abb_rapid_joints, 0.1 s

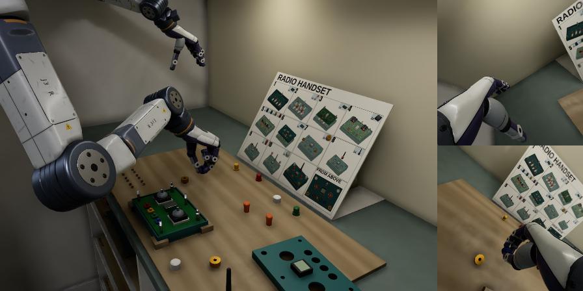R joints 8 30 -34 109 3 -71 47, 492 -188 67, 0 1 -100, 100 -10 0, 4, tips 15 36 124, 24 59 125, 6 52 125, -10 40 61, -21 40 55. L joints 93 37 -107 90 -122 56 -113, 665 167 268, 0 0 -100, -100 1 0, 96, tips 15 12 123, 21 -106 124, 4 -106 125, -13 -106 122, -28 -104 102. Torso joints 892. Base. Camera 21 -934 509, 53 75 -39, 82 -58 0
T_ROB_R: MoveAbsJ [8.2,29.8,-33.7,108.9,3.4,-70.9,47.0], vmax, fine, tool0;
T_ROB_R: g_MoveTo 4.0;
T_ROB_R: Set_thumb [15.1,36.4,124.2];
T_ROB_R: Set_index [23.8,59.1,125.2];
T_ROB_R: Set_middle [5.7,51.7,124.7];
T_ROB_R: Set_ring [-9.9,40.0,60.7];
T_ROB_R: Set_little [-21.3,39.5,55.0];
T_ROB_L: MoveAbsJ [93.4,37.0,-106.9,89.8,-122.1,55.5,-113.4], vmax, fine, tool0;
T_ROB_L: g_MoveTo 96.0;
T_ROB_L: Set_thumb [15.0,12.1,123.1];
T_ROB_L: Set_index [21.1,-105.7,124.2];
T_ROB_L: Set_middle [4.0,-106.2,125.3];
T_ROB_L: Set_ring [-12.6,-105.9,121.6];
T_ROB_L: Set_little [-28.2,-104.4,102.2];
Set_torso [892.2];
Set_base [0.0,0.0,0.0];

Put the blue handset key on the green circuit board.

T_ROB_R: MoveAbsJ [-1.5,31.0,-28.8,121.4,-5.4,-83.6,60.1], vmax, fine, tool0;
T_ROB_R: g_MoveTo 0.0;
T_ROB_R: Set_thumb [15.6,44.9,121.2];
T_ROB_R: Set_index [22.6,53.4,123.4];
T_ROB_R: Set_middle [5.7,50.0,123.9];
T_ROB_R: Set_ring [-9.9,41.0,58.1];
T_ROB_R: Set_little [-20.6,40.0,53.9];
T_ROB_L: MoveAbsJ [93.5,37.0,-106.9,89.8,-122.2,55.6,-113.3], vmax, fine, tool0;
T_ROB_L: Set_thumb [15.0,12.0,123.1];
Set_base [0.0,0.1,0.0];
